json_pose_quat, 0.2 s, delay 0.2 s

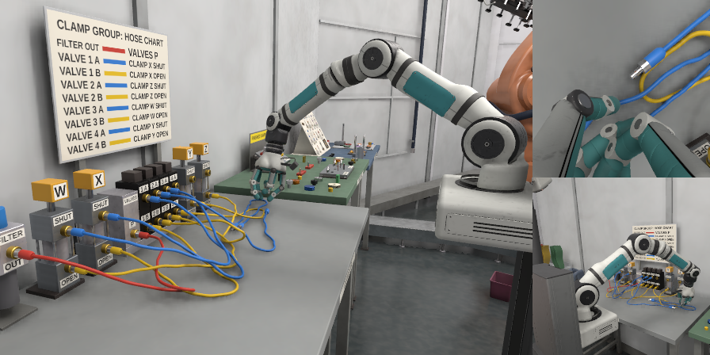R 704 -121 37, 7 28 -96, 94 29 16, 25, tips 0 -16 146, -20 6 93, 17 23 147, -10 13 147, 12 4 124. Base. Camera 160 1069 393, 40 -89 -22, -91 -41 1
{"arm": {"position": [0.704, -0.121, 0.037], "rotation": [0.054, -0.580, -0.801, -0.137], "gripper": 0.025, "thumb": [0.000, -0.016, 0.146], "index": [-0.020, 0.006, 0.093], "middle": [0.017, 0.023, 0.147], "ring": [-0.010, 0.013, 0.147], "little": [0.012, 0.004, 0.124]}, "base": [0.000, 0.000, 0.000]}

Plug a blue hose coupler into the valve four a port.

{"arm": {"position": [0.704, -0.119, 0.036], "rotation": [0.057, -0.582, -0.800, -0.134], "ring": [-0.010, 0.014, 0.147], "little": [0.013, 0.005, 0.122]}}
